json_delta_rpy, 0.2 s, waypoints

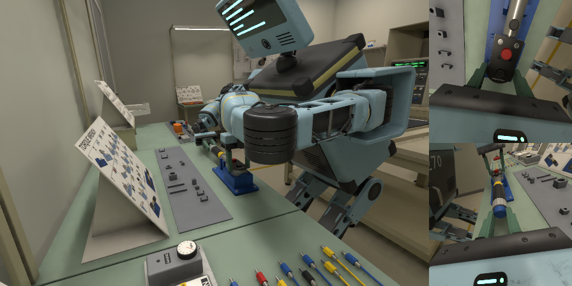R 328 -287 54, 1 97 -23, 100 -1 0, 25. L 330 11 71, 0 1 -100, -100 1 0, 56. Base. Camera 632 651 368, -31 -91 -28, -94 34 -6

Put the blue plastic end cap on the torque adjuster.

{"right": {"position": {"x": 1.0, "y": -0.3, "z": -0.1}, "rotation": {"roll": 0.1, "pitch": 0.0, "yaw": 0.1}, "grip": 0.00}, "left": {"position": {"x": 0.0, "y": -0.1, "z": 0.0}, "rotation": {"roll": -0.1, "pitch": 0.0, "yaw": 0.0}, "grip": 0.42}, "base": {"forward": 0.0, "left": -0.2, "turn_left": 0.0}}
